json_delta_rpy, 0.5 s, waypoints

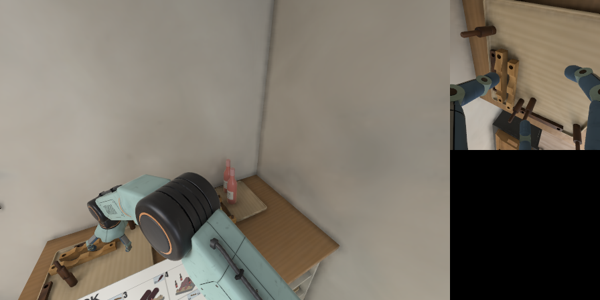R 609 365 161, 35 20 -91, -90 34 -27, 102, tips 0 -47 146, 58 34 147, -53 31 147. Base. Camera 49 170 743, 80 -41 -44, -45 -89 0

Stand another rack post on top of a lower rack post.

{"arm": {"position": {"x": 0.5, "y": -1.1, "z": 1.2}, "rotation": {"roll": 0.1, "pitch": 0.0, "yaw": 0.0}, "grip": 0.72, "thumb": {"thumb_x": 0.0, "thumb_y": 0.1, "thumb_z": 0.4}, "index": {"index_x": 0.8, "index_y": 0.7, "index_z": 0.2}, "middle": {"middle_x": -0.4, "middle_y": 0.5, "middle_z": 0.7}}, "base": {"forward": -1.2, "left": 50.3, "turn_left": 0.0}}
